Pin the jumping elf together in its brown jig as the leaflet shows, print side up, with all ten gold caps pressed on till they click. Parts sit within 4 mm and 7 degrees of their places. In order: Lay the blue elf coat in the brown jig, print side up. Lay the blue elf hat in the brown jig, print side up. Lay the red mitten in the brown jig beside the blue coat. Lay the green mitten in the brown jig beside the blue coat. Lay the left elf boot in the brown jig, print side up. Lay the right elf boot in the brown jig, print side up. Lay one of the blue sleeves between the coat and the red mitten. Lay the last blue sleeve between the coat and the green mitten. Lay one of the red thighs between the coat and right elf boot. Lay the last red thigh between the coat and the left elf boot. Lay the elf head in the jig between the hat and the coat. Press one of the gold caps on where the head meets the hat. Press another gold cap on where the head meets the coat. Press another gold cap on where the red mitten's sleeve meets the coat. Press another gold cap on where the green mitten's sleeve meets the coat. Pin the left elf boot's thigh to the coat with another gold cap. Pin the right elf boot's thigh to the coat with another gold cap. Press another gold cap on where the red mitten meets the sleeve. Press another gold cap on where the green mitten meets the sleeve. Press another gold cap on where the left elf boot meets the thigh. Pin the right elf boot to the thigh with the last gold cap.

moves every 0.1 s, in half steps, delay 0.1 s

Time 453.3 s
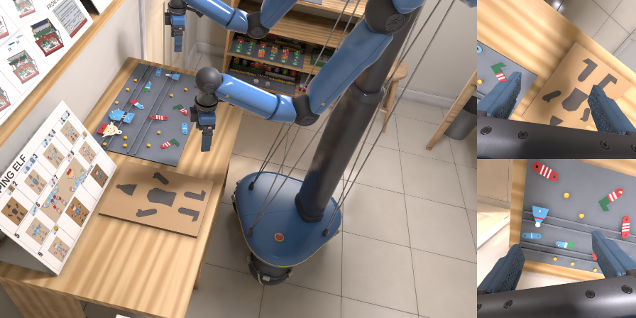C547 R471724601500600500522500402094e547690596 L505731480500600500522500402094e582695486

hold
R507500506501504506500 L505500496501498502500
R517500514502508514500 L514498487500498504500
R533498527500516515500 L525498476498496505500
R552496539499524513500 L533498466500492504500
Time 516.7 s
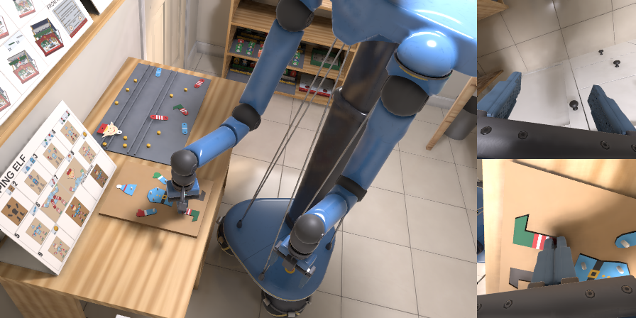C547 R493774439500600500403500475005e540724503 L576767385498600498578500437094e625735445

R498500496
R501500497
hold
hold
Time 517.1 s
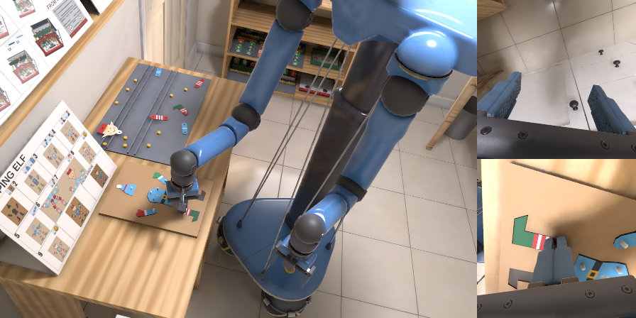C547 R493774438500600500403500475005e540723502 L576767385498600498577500437094e625735445

R503500503
hold
R501500502
R496500502
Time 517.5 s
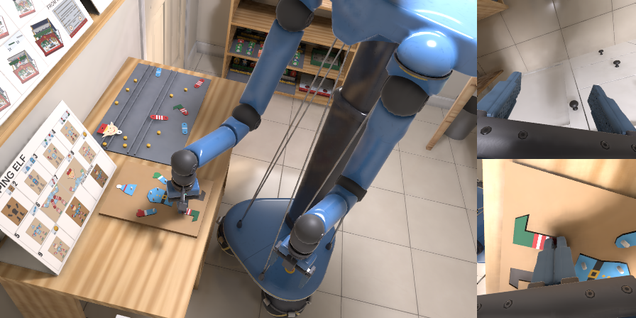C547 R494774439500600500403500475005e540724503 L576767385498600498578500437094e625735445

R497500499
R498500496
R501500497
R504500498
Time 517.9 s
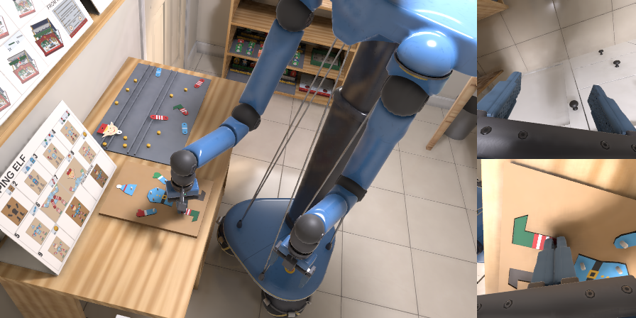C547 R493774438500600500403500475005e540723502 L576767385498600498577500437094e625735445

R503500501
hold
hold
R498500501500500500515
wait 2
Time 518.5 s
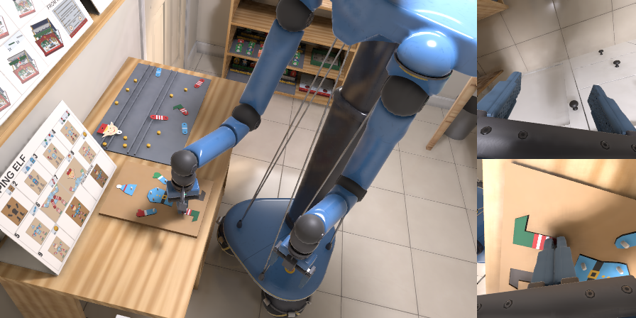C547 R494774438500600500403500475005e540724503 L576767385498600498578500437094e625735445

hold
hold
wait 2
R500496500
R500490500
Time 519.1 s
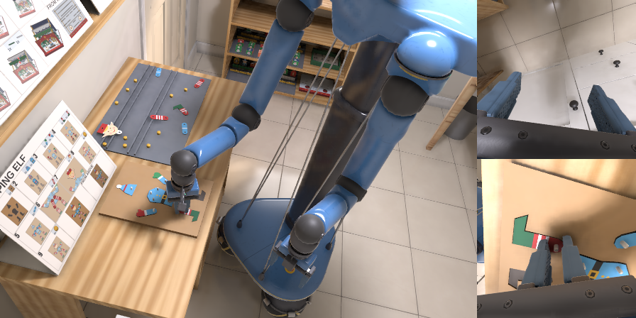C547 R493774438500600500403500475020e540724503 L576767385498600498578500437094e625735445

R501482502
R501474502
R501470502
R500468500
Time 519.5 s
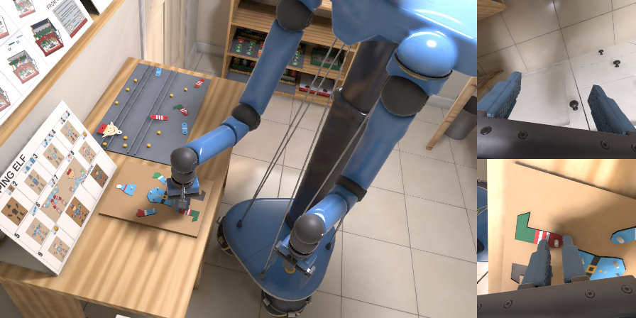C547 R493769439500600500403500475020e540723502 L576767385498600498578500437094e625735445

R500480500
hold
hold
R497494514500488500500
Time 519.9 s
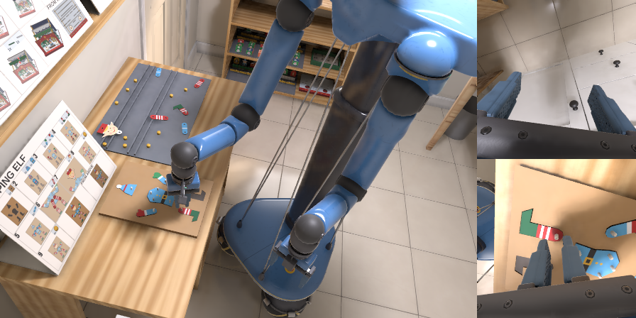C547 R494766439500600500403500475020e540723502 L576767385498600498578500437094e625735445

R492488532500476500500
R487490556500462500500
R483494577500448500500
R481498598499434503500
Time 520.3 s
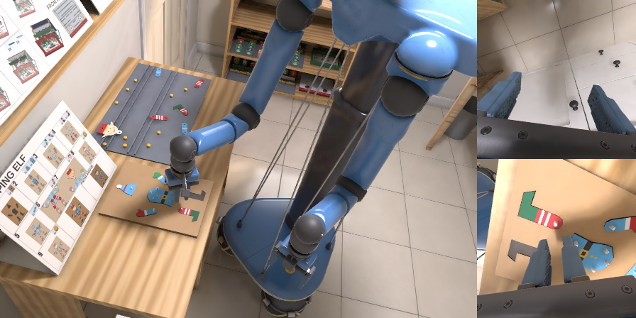C547 R491764448500600500411500454020e541726509 L576767385498600498577500437094e625735445

R480502609498424505500
R480500615499418507500
R481496617500418509500
R486498619501418508500
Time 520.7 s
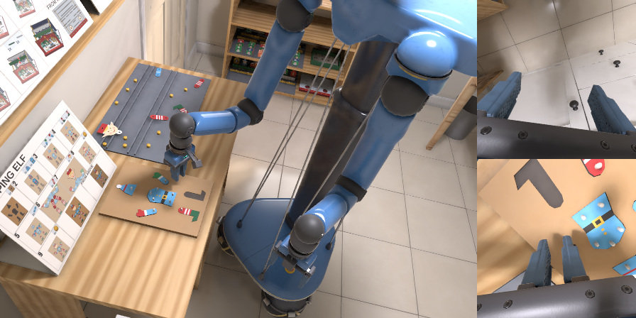C547 R487764472496600497452495413020e548732524 L576767385498600498577500437094e625735445

R488502618504418509500
R491502620508418508500
R493502621509418507500
R495502620509418507500
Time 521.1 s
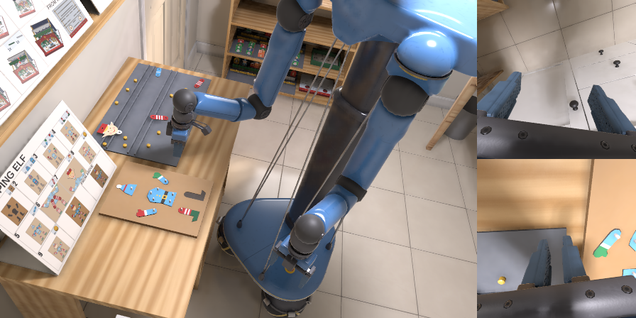C547 R484764498492600496513497401020e557735534 L576767385498600498578500437094e625735445

R496502617511420506500
R500502616512420503500
R503502617514422503500
R504502616514422503500
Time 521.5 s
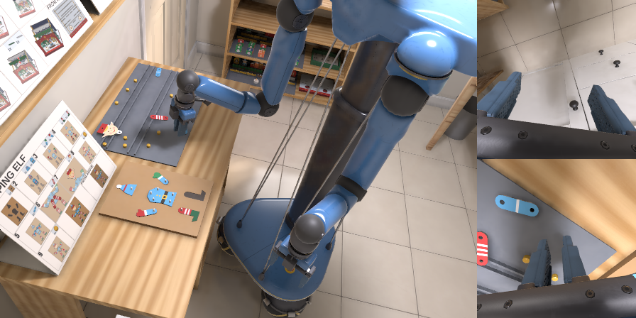C547 R484764524491600497568504427020e563735538 L576767385498600498578500437094e625735445

R506504615513424501500
R508506603510430498500
R509510590509438496500
R508512569508454494500
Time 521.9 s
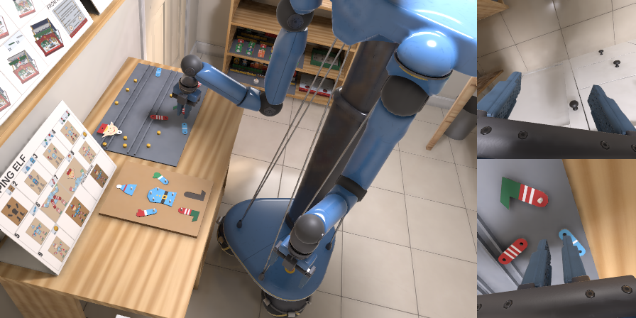C547 R485765548491600499596508474020e564735539 L576767385498600498578500437094e625735445

R507514547506468493500
R506514528501480493500
R505512515499490492500
R501506506
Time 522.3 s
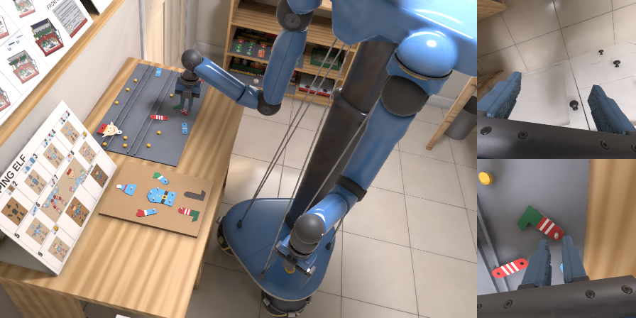C547 R487768557497600500600503496020e562735540 L576767385498600498578500437094e625735445

R499502503
R500500500502500499500
R500498500
hold
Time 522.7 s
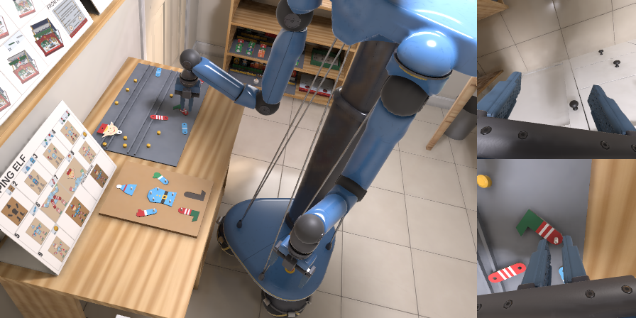C547 R487769557498600500600502497020e562735540 L576767385498600498578500437094e625735445

R500500500
R498508501499500498500
R498518501
R498520501499500498500
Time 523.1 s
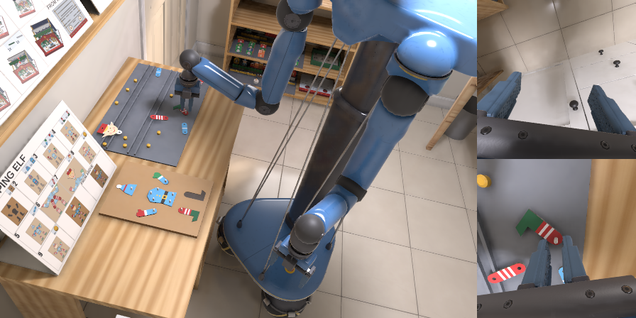C547 R486770557499600500600501497020e561735540 L576767385498600498578500437094e625735445

R500520500
R500516500
R500510500
R500504500
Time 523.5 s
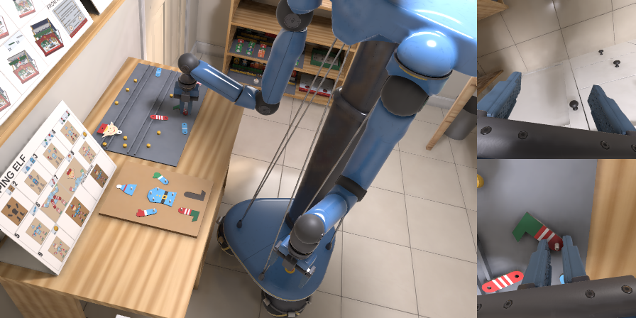C547 R486774557500600500600500497020e562735540 L576767385498600498578500437094e625735445

hold
hold
R500500500500500500480
hold
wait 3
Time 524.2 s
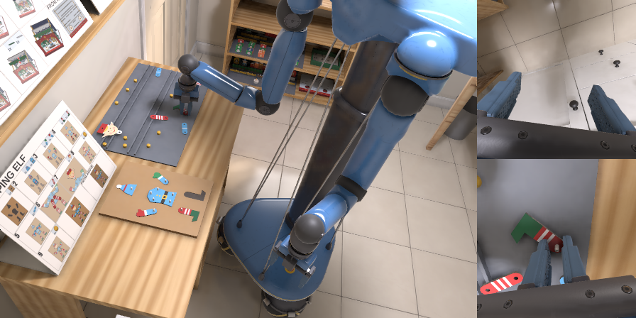C547 R486775557500600500600500497012e562735540 L576767385498600498578500437094e625735445

hold
hold
R500494500
R500490500
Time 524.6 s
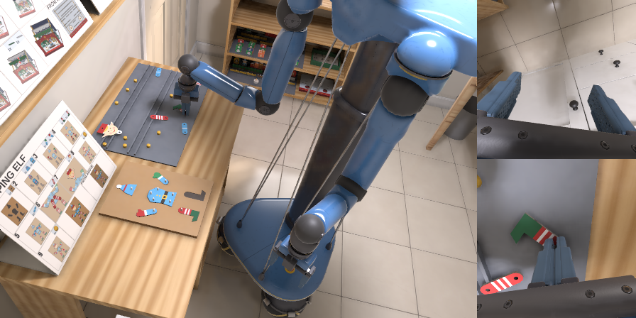C547 R486774557500600500600500497004e562735540 L576767385498600498578500437094e625735445

R500484500
R500478500
R500470500502500504500
R498466501502500510500
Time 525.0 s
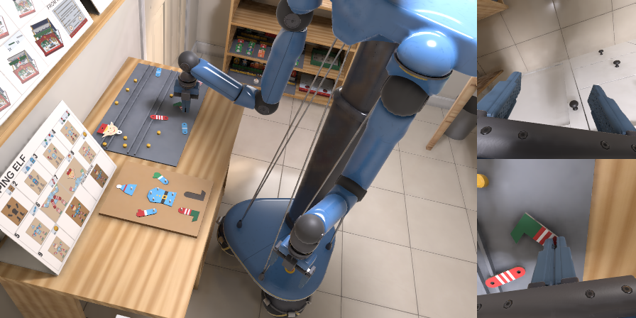C547 R486769557499600500600501497004e561735540 L576767385498600498578500437094e625735445

R500478500501500508500
R500492500
hold
hold
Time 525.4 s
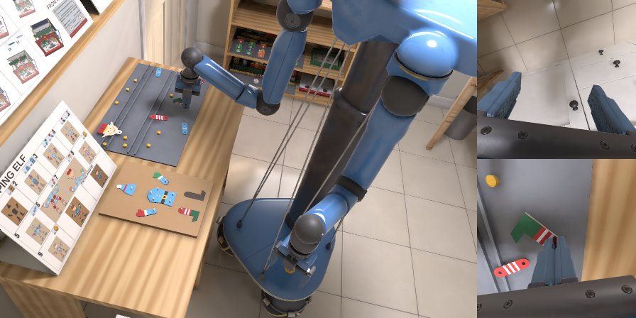C547 R486766557495600501600505497004e562735540 L576767385498600498578500437094e625735445

hold
hold
R498492486500510504500
R495488467501522508500
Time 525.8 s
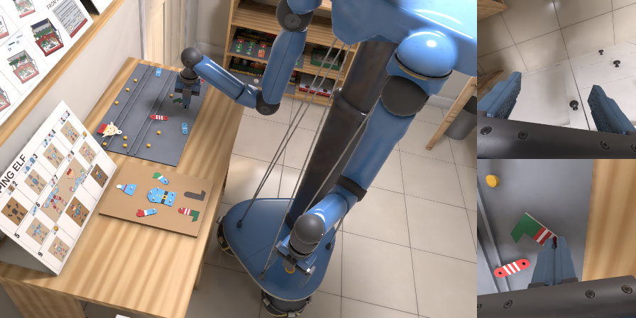C547 R486766556494600501600506494004e563735539 L576767386498600498577500437094e625735445

R492490447499536507500
R492492427493550505500
R494496405491564504500
R494498389490572502500
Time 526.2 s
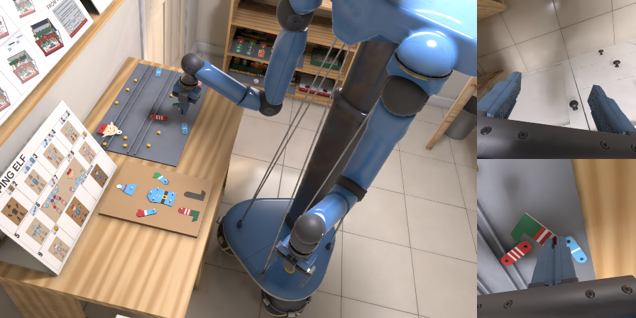C547 R484764540490599502590510458004e564735539 L576767385498600498578500437094e625735445

R497500383489576500500
R502500384487576499500
R505498385486578497500
R506496384486578497500
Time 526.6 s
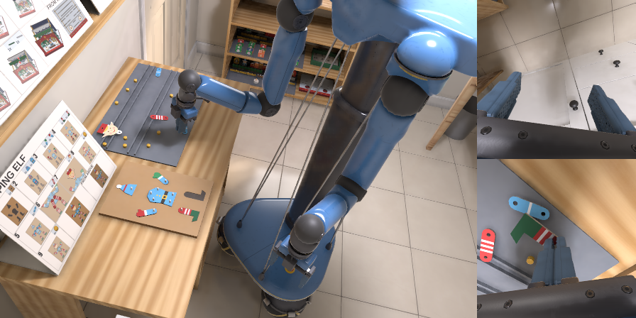C547 R485764515491600500551505414004e561735537 L576767385498600498577500437094e625735445

R510498382488578497500
R514504383489576496500
R518504381491578495500
R522502384491578493500
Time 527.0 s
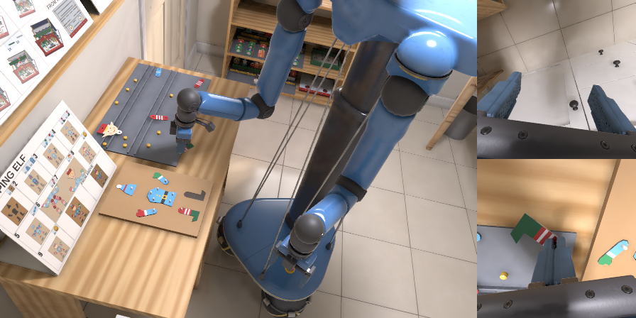C547 R488765489492600498494498400004e555734531 L576767385498600498578500437094e625735445

R526502384492578492500
R528506390494576492500
R530510402499568492500
R526514419502556490500
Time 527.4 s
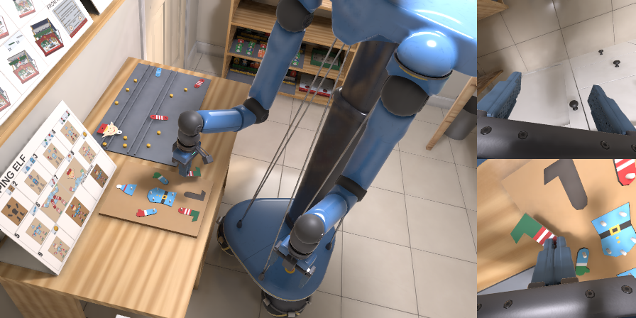C547 R494766465497600499442497419004e549732521 L576767385498600498578500437094e625735445

R518518440501542493500
R509520461501528497500
R506520478499516498500
R502516488497508499500
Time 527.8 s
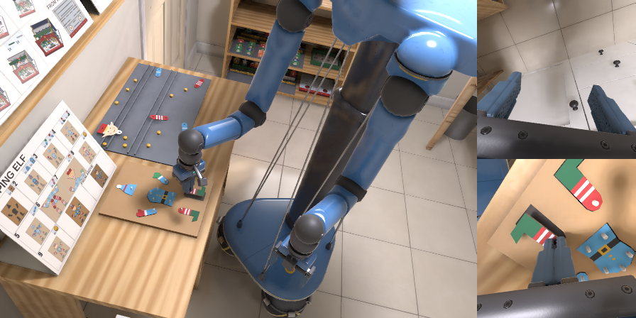C547 R497770455500600501424501435004e547730515 L576767385498600498577500437094e625735445

R500510496498504501500
hold
hold
hold
R500502500
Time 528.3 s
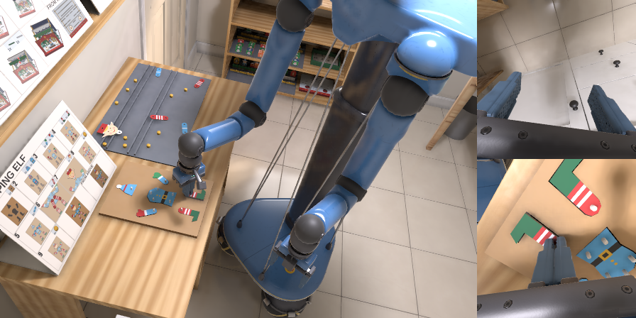C547 R497772455500600500423500436004e547730515 L576767385498600498578500437094e625735445

R501506502
R500508500
R500508500
R500504500
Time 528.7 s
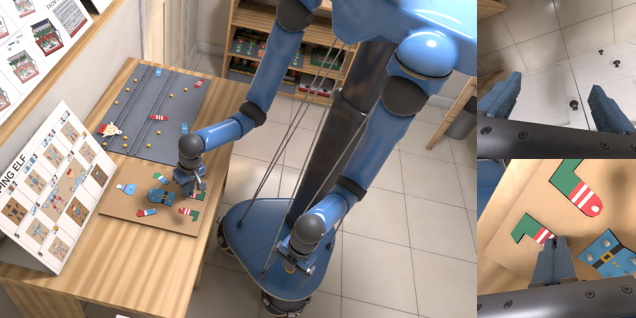C547 R497773455500600500423500436004e547730515 L576767385498600498578500437094e625735445

R499502503
R497500503
R496500502
hold
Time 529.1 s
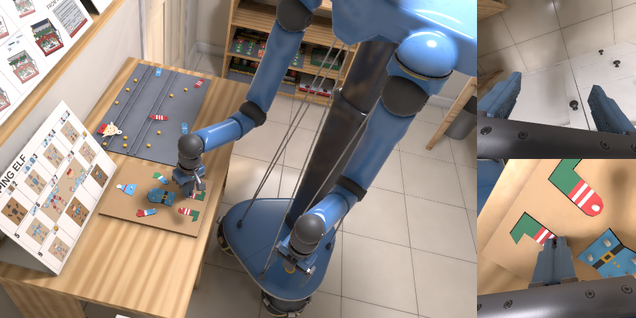C547 R497774455500600500423500436004e547730515 L576767385498600498578500437094e625735445

R499500498
hold
R500500500
hold
hold
R501500502500500500516
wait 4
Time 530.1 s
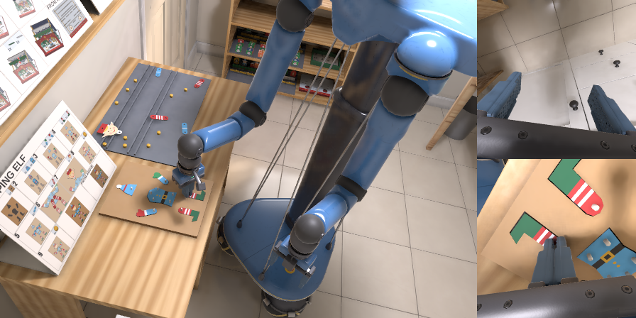C547 R497774455500600500423500436014e547730516 L576767385498600498578500437094e625735445

hold
R500498500
R499492498
R499484498
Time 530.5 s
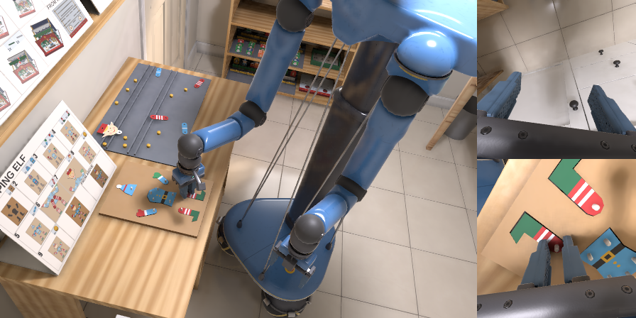C547 R497773455500600500423500436020e547730515 L576767385498600498577500437094e625735445

R502478499
R502472499
R500468500
R498476501
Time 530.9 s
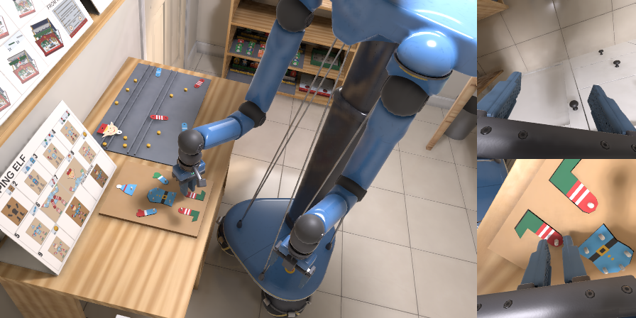C547 R497767455500600500423500436020e546730514 L576767385498600498578500437094e625735445

hold
R500498500
hold
hold
R498494516499502503513
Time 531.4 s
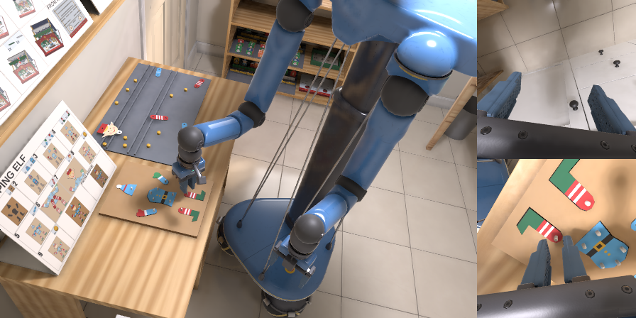C547 R497766455500600500423500436020e546729514 L576767385498600498578500437094e625735445

R497490534495506504500
R492492556493512505500
R485494576493516505500
R481498598495520504500
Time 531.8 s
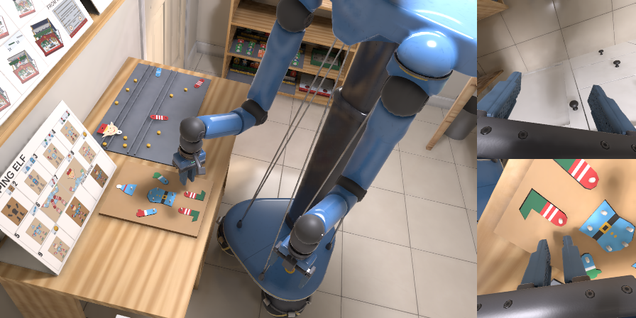C547 R494764467496600496418494443032e550732522 L576767385498600498577500437094e625735445

R481500611498522505500
R485500616500522504500
R487498617501524502500
R488498618501524502500
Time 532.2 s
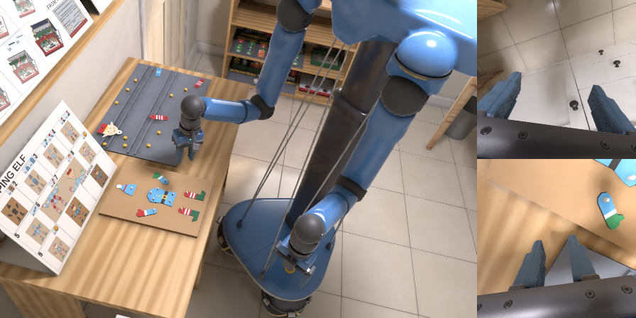C547 R491764492493600495410491458033e558735534 L576767385498600498577500437094e625735445

R487500621502524504500
R490502622503524501500
R492502621504524498500
R494508607506520498500
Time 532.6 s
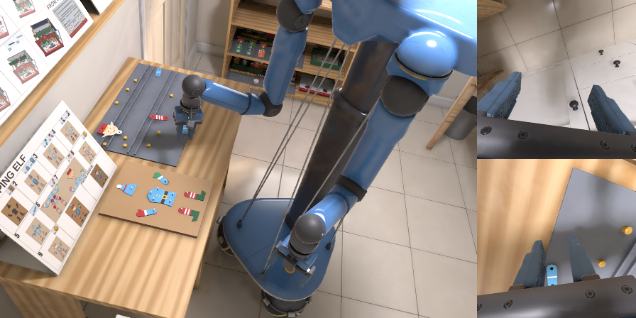C547 R488764518491600497404491475033e565735538 L576767385498600498578500437094e625735445

R495514589505516496500
R496516567504512494500
R498516546504510494500
R499516527503506492500
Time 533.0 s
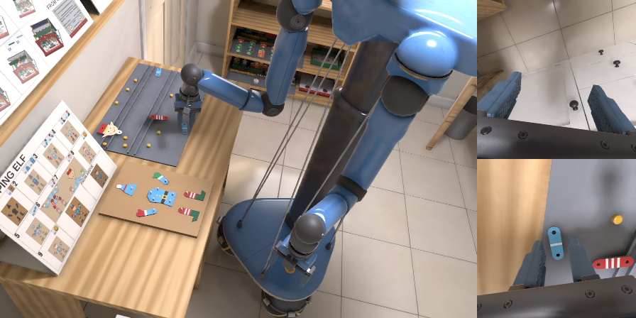C547 R488767534495600499401495485033e566735538 L576767385498600498578500437094e625735445

R498516512502502490500
R500508504
hold
hold
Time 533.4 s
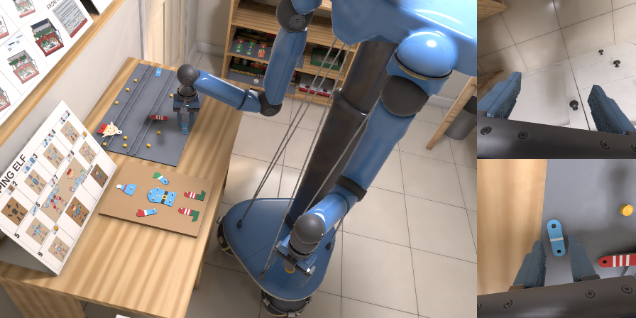C547 R487770535500600500401500486033e564735538 L576767385498600498577500437094e625735445

R500500500
hold
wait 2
R497500499
hold
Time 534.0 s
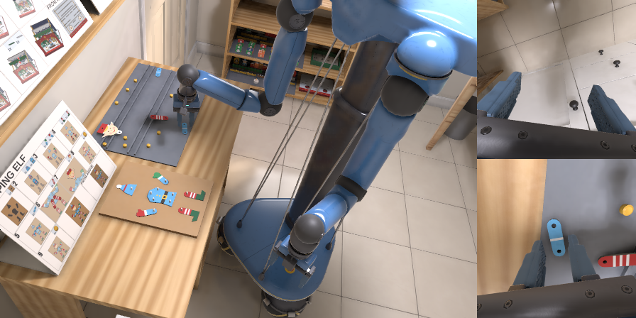C547 R487770535499600500401499486033e564735538 L576767385498600498578500437094e625735445

R500500500
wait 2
R503510501499500498500
R503520501
R500524500
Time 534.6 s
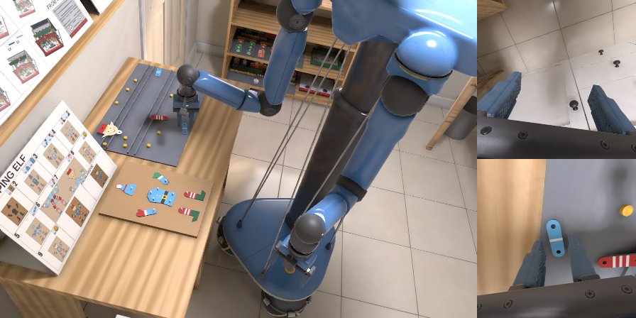C547 R488771535500600500401500486033e564735538 L576767385498600498578500437094e625735445

R500520500
R500514500
R500508500
R500504500
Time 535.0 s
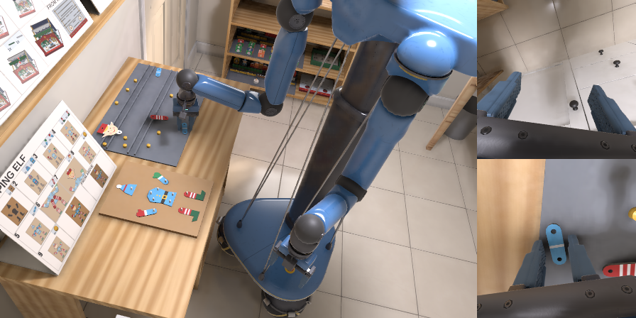C547 R487775535500600500401500486033e565735538 L576767385498600498578500437094e625735445

hold
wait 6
R500498500500500500476
hold
hold
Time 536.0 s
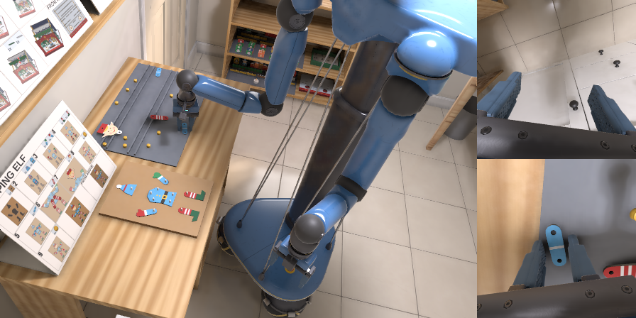C547 R487776535500600500401500486032e565735538 L576767385498600498578500437094e625735445

hold
hold
hold
R500498500
R502492499
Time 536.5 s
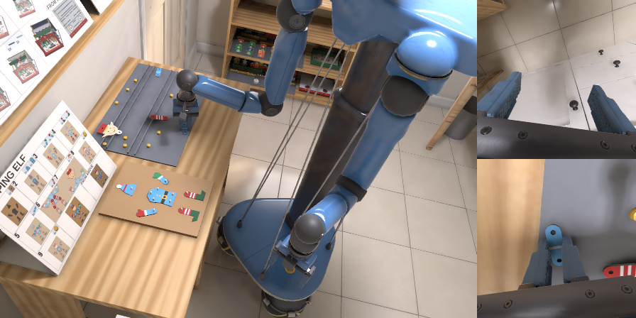C547 R487775535500600500401500486019e565735538 L576767385498600498578500437094e625735445

R502484499
R500478500
R498474501501500502500
R498470501501500506500
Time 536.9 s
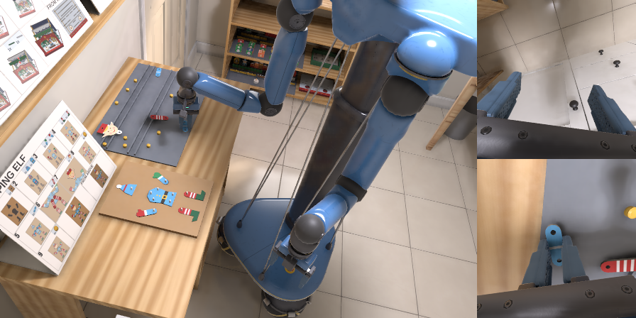C547 R487771535499600500401499486019e564735538 L576767385498600498578500437094e625735445

R500474500
R500486500499500503500
hold
R500500500
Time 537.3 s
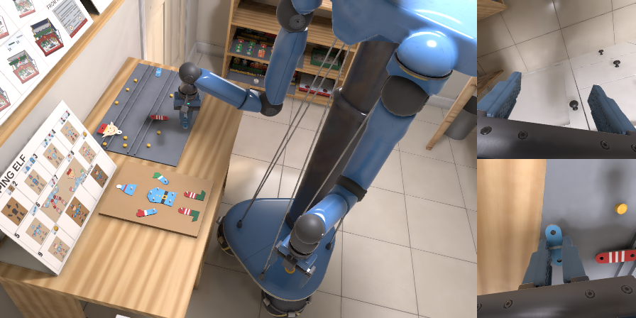C547 R487767535497600500401497486019e564735538 L576767385498600498578500437094e625735445

hold
R499496492499500503500
R495488478499500507500
R491484460500500509500
R489486439499500507500
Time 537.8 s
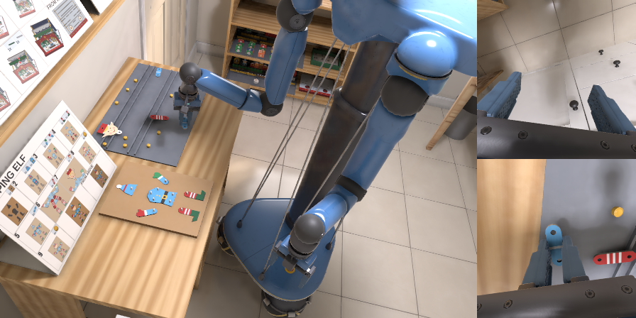C547 R486766532493600499401493486019e565735538 L576767386498600498577500437094e625735445

R485490419
R478494405497498499500
R477500397
R478502394
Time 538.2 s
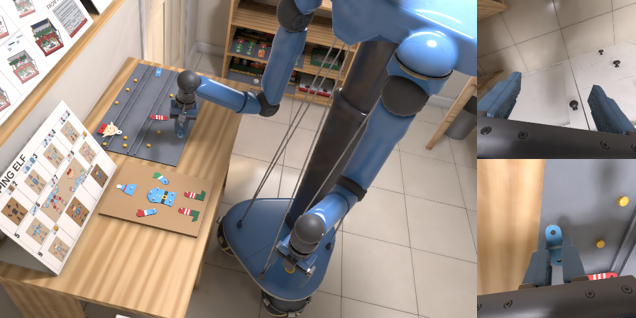C547 R483764513492600499401492485019e557735535 L576767385498600498578500437094e625735445

R481502395497498497500
R481500397498498494500
R482498399499500494500
R484498398501500493500
